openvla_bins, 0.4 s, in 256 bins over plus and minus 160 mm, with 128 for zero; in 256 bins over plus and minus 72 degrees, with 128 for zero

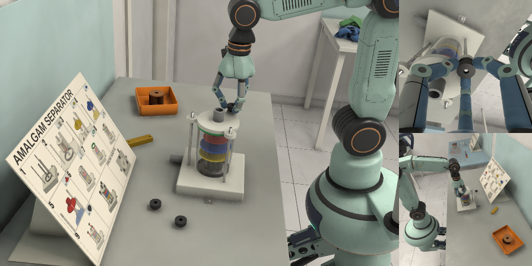R 90 -77 1085, -7 86 51, 97 17 -16, 25, tips 0 -20 147, 18 10 147, -18 10 147. Base. Camera 685, 7 -86 -51

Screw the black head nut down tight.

128 128 129 123 196 168 14 128 134 125 121 124 124 135 124 124 128 128 128
